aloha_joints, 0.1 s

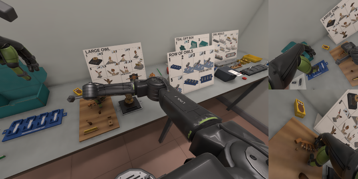R joints 78 7 -89 80 41 -86 79, 561 19 10, -1 -10 -99, 99 -10 0, 24, tips 16 20 106, 17 74 107, 6 44 74, -10 41 66, -21 39 60. L joints 115 46 -79 101 82 -93 54, 501 199 321, 0 0 -100, -100 0 0, 41, tips 15 -19 124, 24 -75 125, 7 -75 125, -10 -40 66, -21 -39 59. Torso joints 330. Base. Camera 100 -29 505, 68 -27 -68, -37 -93 0
[2.010, 0.811, -1.385, 1.759, 1.433, -1.627, 0.935, 0.42, 0.015, -0.019, 0.124, 0.024, -0.075, 0.125, 0.007, -0.075, 0.125, -0.010, -0.040, 0.066, -0.021, -0.039, 0.059, 1.364, 0.128, -1.552, 1.399, 0.713, -1.502, 1.381, 0.25, 0.016, 0.020, 0.106, 0.017, 0.074, 0.107, 0.006, 0.044, 0.074, -0.010, 0.041, 0.066, -0.021, 0.039, 0.060, 0.330, 0.000, 0.000, 0.000]

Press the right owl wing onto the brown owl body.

[2.010, 0.811, -1.385, 1.759, 1.433, -1.627, 0.935, 0.42, 0.015, -0.019, 0.124, 0.024, -0.074, 0.125, 0.007, -0.074, 0.125, -0.010, -0.040, 0.066, -0.021, -0.040, 0.059, 1.362, 0.129, -1.553, 1.399, 0.711, -1.500, 1.381, 0.25, 0.017, 0.020, 0.106, 0.017, 0.074, 0.107, 0.006, 0.044, 0.075, -0.010, 0.041, 0.067, -0.021, 0.039, 0.060, 0.330, 0.000, 0.000, 0.000]
